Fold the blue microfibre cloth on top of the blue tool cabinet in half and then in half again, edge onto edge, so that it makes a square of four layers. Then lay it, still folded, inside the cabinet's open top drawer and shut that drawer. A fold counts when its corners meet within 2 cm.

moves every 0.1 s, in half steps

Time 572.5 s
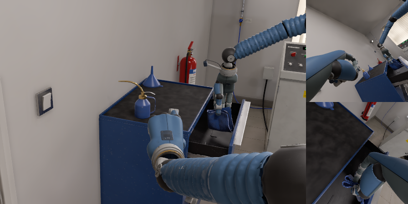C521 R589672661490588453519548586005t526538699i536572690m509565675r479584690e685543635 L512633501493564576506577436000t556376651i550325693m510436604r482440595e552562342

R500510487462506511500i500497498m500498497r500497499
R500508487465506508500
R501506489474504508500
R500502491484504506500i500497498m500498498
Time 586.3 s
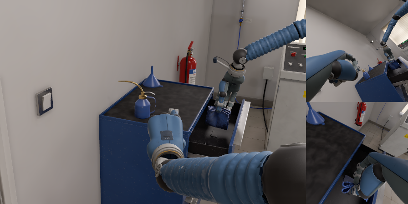C521 R591670669472589464522543588000t525538700i536563679m509563672r479582689e699543636 L512633501493564576506577436000t556376651i550325693m510436604r482440595e552562343

R488490468457500515500
R490498464457500515500
R490502464459500516500
R492502465463500514500
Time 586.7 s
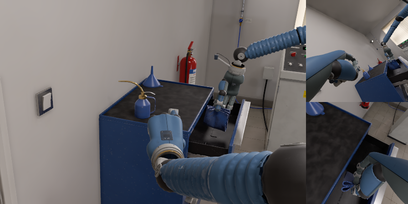C521 R588669662464574443517565574000t525538700i536563679m509563672r479582689e705554639 L512633501493564576506577436000t556376651i550325693m510436604r482440595e552561343

R494502471471500511500
R497500479479500508500
R500498487
R502496492496502503500
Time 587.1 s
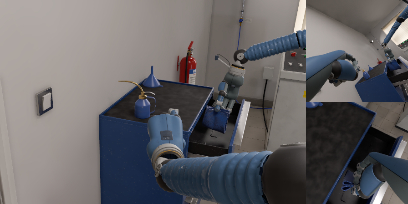C521 R587669659462564434514575565000t525538700i536563679m509563672r479582689e705559640 L512633501493564576506577436000t556376651i550325693m510436604r482440595e552561343

hold
hold
hold
hold
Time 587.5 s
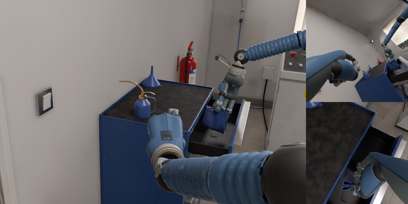C521 R587669658461564434514575565000t525538700i536563679m509563672r479582689e706559640 L512633501493564576506577436000t556376651i550325693m510436604r482440595e552561343

hold
hold
R504494495
hold
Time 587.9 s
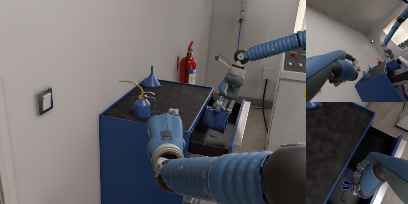C521 R587669658461564434514575565000t525538700i536563679m509563672r479582689e706559640 L512633501493564576506577436000t556376651i550325693m510436604r482440595e552561343

hold
hold
hold
hold
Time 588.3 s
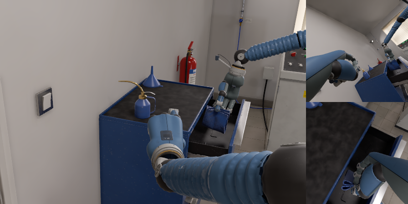C521 R587669658461564434514575565000t525538700i536563679m509563672r479582689e706559640 L512633501493564576506577436000t556376651i550325693m510436604r482440595e552561343

hold
hold
hold
hold
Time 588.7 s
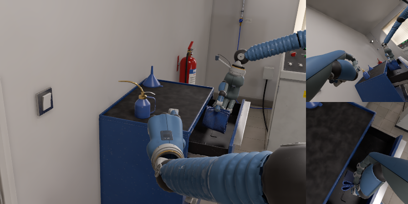C521 R587669658461564434514575565000t525538700i536563679m509563672r479582689e706559640 L512633501493564576506577436000t556376651i550325693m510436604r482440595e552561343

hold
hold
hold
hold
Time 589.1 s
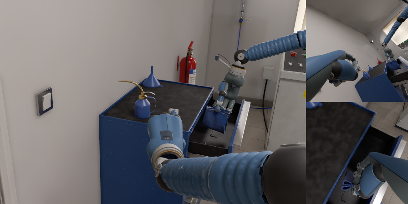C521 R587669658461564434514575565000t525538700i536563679m509563672r479582689e706559640 L512633501493564576506577436000t556376651i550325693m510436604r482440595e552561343

hold
hold
hold
hold
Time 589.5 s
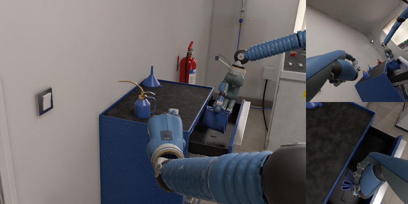C521 R587669658461564434514575565000t525538700i536563679m509563672r479582689e706559640 L512633501493564576506577436000t556376651i550325693m510436604r482440595e552561343

hold
hold
hold
R503496495
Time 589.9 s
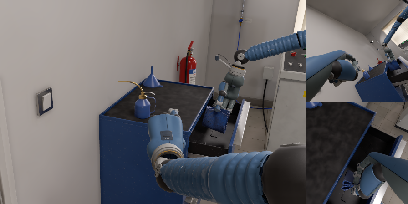C521 R587669658461564434514575565000t525538700i536563679m509563672r479582689e706559640 L512633501493564576506577436000t556376651i550325693m510436604r482440595e552561343

R498508486498500495500
R493522477494500489500
R490534469492500485500
R488540468492500485500
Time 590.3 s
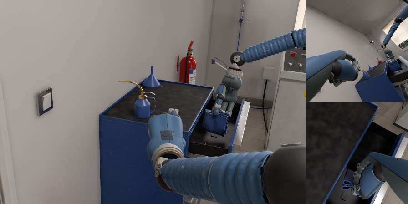C521 R586674655465564432519576562000t525538700i536563679m509563672r479582689e699558640 L512633501492564576506577436000t556376651i550325693m510436604r482440595e552561343

R491544476494500489500
R497544488496500494500
R504540502498500499500
R509534513
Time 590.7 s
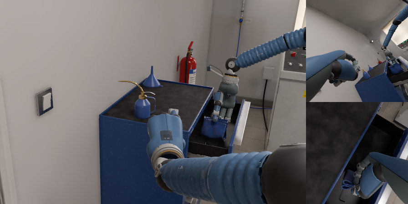C521 R585683653468563429521578559000t525538700i536563679m509563672r479582689e690559640 L512633501493564576506577436000t556376651i550325693m510436604r482440595e552561343

R512528526
R512524530
R513522533
R512520530
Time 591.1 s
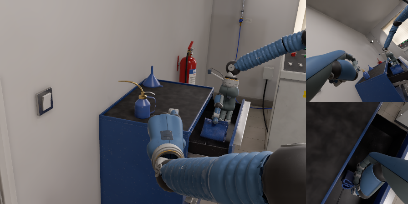C521 R587688659468563429521578559000t525538700i536563679m509563672r479582689e689563640 L512633501493564576506577436000t556376651i550325693m510436604r482440595e552561343

R512518530
R512516530
R513514528
R511512527
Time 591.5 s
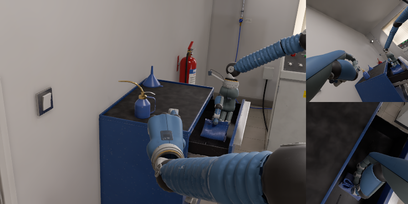C521 R589691664468563429521578559000t525538700i536563679m509563672r479582689e687566640 L512633501493564576506577436000t556376651i550325693m510436604r482440595e552561343

R512510526
R513510524505500498500
R511506523
R510506520505502498500
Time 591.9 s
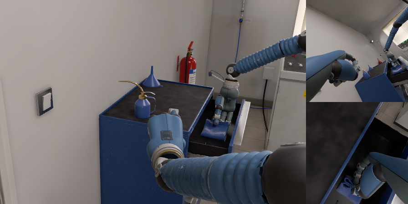C521 R591694669469564430521577561000t525538700i536563679m509563672r479582689e685568641 L512633501493564576506577436000t556376651i550325693m510436604r482440595e552561343

R510506522504502500500
R510506520504502500500
R509502513
hold
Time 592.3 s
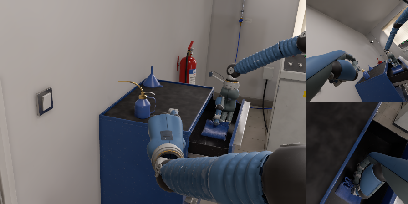C521 R592696673468565431522576562000t525538700i536563679m509563672r479582689e685569641 L512633501493564576506577436000t556376651i550325693m510436604r482440595e552561343

R503496499
hold
hold
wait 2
R503488499
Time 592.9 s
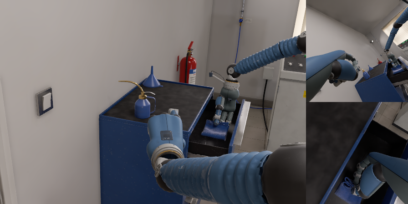C521 R592696673468566432522575562000t525538700i536563679m509563672r479582689e685569641 L512633501493564576506577436000t556376651i550325693m510436604r482440595e552561343

R504484500
R504484500
hold
hold
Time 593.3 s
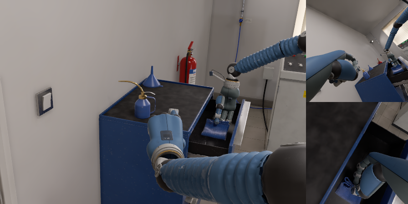C521 R592694673468566432522575562000t525538700i536563679m509563672r479582689e686568641 L512633501493564576506577436000t556376651i550325693m510436604r482440595e552561343

R501494498
hold
Ri500500501m500504503r500504502
hold
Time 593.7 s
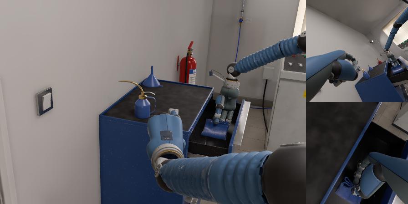C521 R592694673468566432522575562000t525538700i536564679m509565674r479584690e685568641 L512633501493564576506577436000t556376651i550325693m510436604r482440595e552561343

Ri500501501m500504503
Ri500501502m500503503r500502501
Ri500501501
Ri500500501m500501502r500501501
Ri500500501m500501502
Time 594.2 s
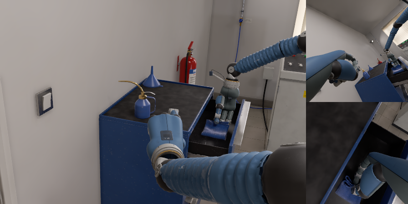C521 R592694673468566432522575562002t525539700i536565682m509569677r479586691e685568641 L512633501493564576506577436000t556376651i550325693m510436604r482440595e552561343

Rr500501501
Ri500501501
Ri500501501m500501501r500501501
hold
Rm500500502r499501501
Ri500500501
Rm500500502
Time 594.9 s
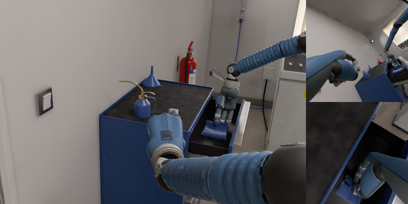C521 R592694673468566432522575562003t526540699i537568685m509570681r478589693e685568641 L512633501493564576506577436000t556376651i550325693m510436604r482440595e552561343

Ri500501501m500501502
Rt501508499i500501501
Rm500502502
Rt501508499i500501501
Rt501507499i500500501m500501502
Ri500500501
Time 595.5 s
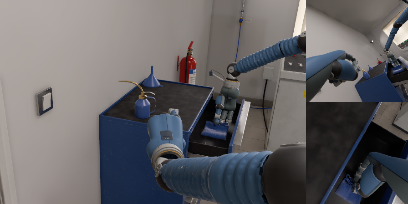C521 R592694673468566432522575562000t526546699i537571687m509572684r478589693e685568641 L512633501493564576506577436000t556376651i550325693m510436604r482440595e552561343

hold
Ri500500501
hold
Ri500500501
Ri500501501
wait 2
Rt499490501
hold
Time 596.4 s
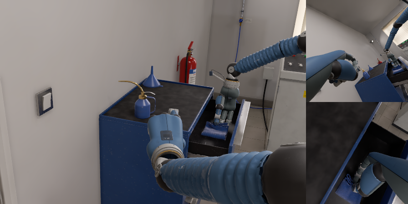C521 R592694673468566432522575562000t527547699i537573690m509572685r478589693e685568641 L512633501493564576506577436000t556376651i550325693m510436604r482440595e552561343

Rt499490501
Rt499490500
Rt499490500
Rt499490500
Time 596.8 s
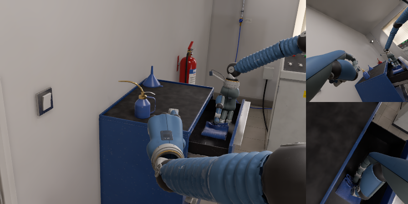C521 R592694673468566432522575562014t525533699i537573690m509572685r478589693e685568641 L512633501493564576506577436000t556376651i550325693m510436604r482440595e552561343

Rt499490500
Rt498490500
Rt498490499
Rt498490499
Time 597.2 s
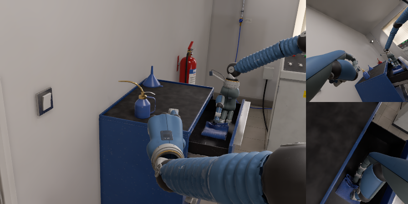C521 R592694673468566432522575562026t523521699i537573690m509572685r478589693e685568641 L512633501493564576506577436000t556376651i550325693m510436604r482440595e552561343

Rt499492499
Rt500496500
hold
Rt500499500m500505503
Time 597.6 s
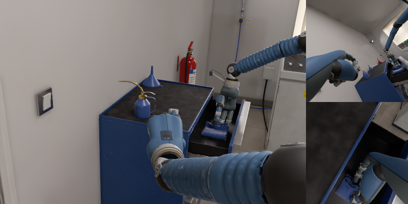C521 R592694673468566432522575562034t522513699i537573690m509572685r478589693e685568641 L512633501493564576506577436000t556376651i550325693m510436604r482440595e552561343

hold
Rm500505503
Rm500504503
hold
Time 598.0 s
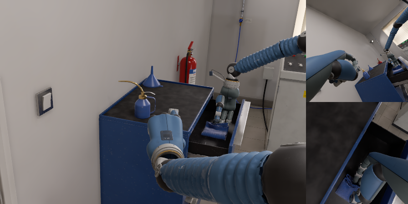C521 R592694673468566432522575562037t522513699i537573690m509579689r478589693e685568641 L512633501493564576506577436000t556376651i550325693m510436604r482440595e552561343

Rt500501500m499502502
Rm499502502
hold
Rm500502502
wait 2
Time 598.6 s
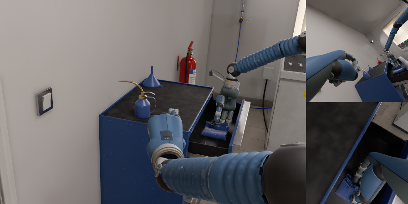C521 R592694673468566432522575562038t522513699i537573690m508581692r478589693e685568641 L512633501493564576506577436000t556376651i550325693m510436604r482440595e552561343

Rm500501501
R503494495
R500494491m499501501
R500494487m499501501e479498497
R498494486m500501501
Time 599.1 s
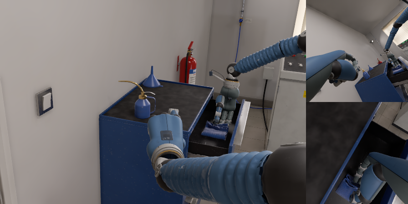C521 R592694672468565432522575562039t522513699i537573690m507582693r478589693e685568641 L512633501493564576506577436000t556376651i550325693m510436604r482440595e552561343

R498494486m500501501
R500496487m500501501
R501496489m500501501
Rm500501501
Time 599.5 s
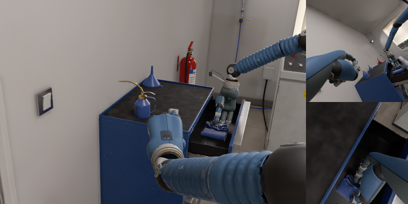C521 R591694671468566432522575562039t522513699i537573690m507583694r478589693e685567640 L512633501493564576506577436000t556376651i550325693m510436604r482440595e552561343

R503494495m500501501
Rm500501501
Rm500501501
Rm500501501
Rm500501501
Rm500501501
R504494502503500499500m500501501
R505490509m500501501
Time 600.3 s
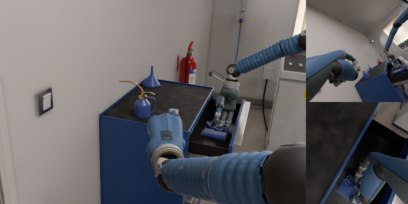C521 R591694671468566432522575562040t522513699i537573690m507585697r478589693e685567640 L512633501493564576506577436000t556376651i550325693m510436604r482440595e552561343

R508488515505500498500m500501501
R509488518505500498500m500501501
R509492518508500497500m500501501
R509494518508500497500m500501501
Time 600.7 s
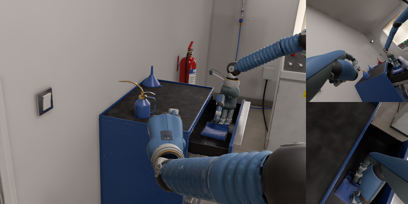C521 R593693674469569434523573565040t522513699i537573690m507586698r478589693e685566640 L512633501493564576506577436000t556376651i550325693m510436604r482440595e552561343

R509494518510500498500m500501501
R509496518511500496500m500501501
R509496518512500497500m500501501
R508496517513500495500
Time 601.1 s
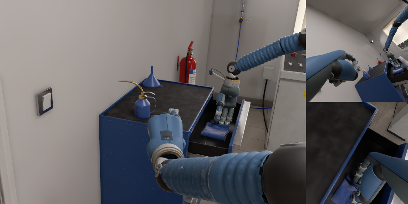C521 R594694678470573439525568569041t522513699i537573690m507587699r478589693e685565640 L512633501493564576506577436000t556376651i550325693m510436604r482440595e552561343

R509496518513500495500
R509498518513500495500
R510496520516500494500
R511494525516500494500
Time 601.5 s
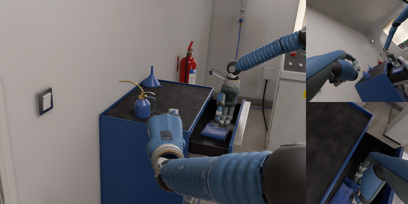C521 R595695683473579445526561575041t522514699i537573690m507587699r478589693e685562640 L512633501493564576506577436000t556376651i550325693m510436604r482440595e552561343

R510484522519500493500
R509474518520500494500e476468491
R503458504523500493500
R499444493524500491500
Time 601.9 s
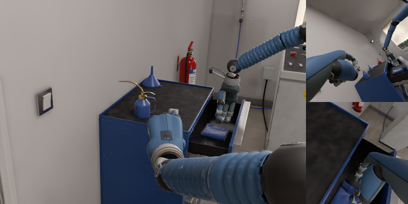C521 R597691686475586455529550582041t522514699i537573690m507587699r478589693e684556639 L512633501493564576506577436000t556376651i550325693m510436604r482440595e552561343

R492444474522500490500
R488450459519500491500
R485464451515498492500
R485474451512498493500
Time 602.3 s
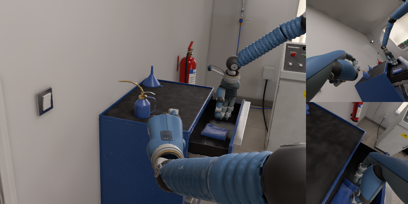C521 R594684681479592467531538587041t522514699i537573690m507587699r478589693e681544635 L512633501493564576506577436000t556376651i550325693m510436604r482440595e552561343

R490484464508498493500
hold
R502496492
hold
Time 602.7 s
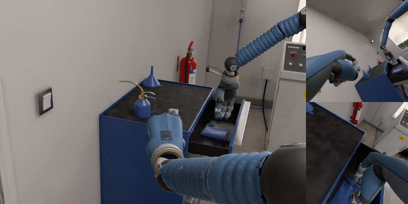C521 R594683678482593469531535588041t522514699i537573690m507587699r478589693e677539632 L512633501493564576506577436000t556376651i550325693m510436604r482440595e552561343

R504496497499500502500
hold
hold
Rm500503500r501503500
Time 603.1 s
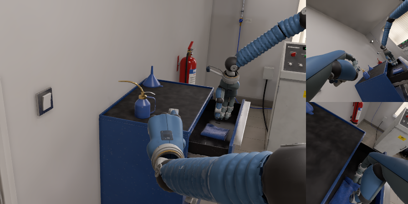C521 R594683678481593469531536588041t522514699i537573690m507588699r478589693e678540633 L512633501493564576506577436000t556376651i550325693m510436604r482440595e552561343

hold
hold
Rm500503500r501503500
hold
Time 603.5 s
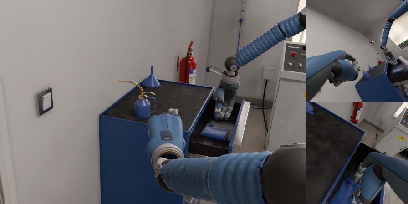C521 R593683678481593469531536588043t522514699i537573690m507592699r479593693e678540633 L512633501493564576506577436000t556376651i550325693m510436604r482440595e552561343

R502494496m500503500r501503500
Rt500501500m500503500r500503500
Rm500503500
Rm500503500r500503500
Rm500503500
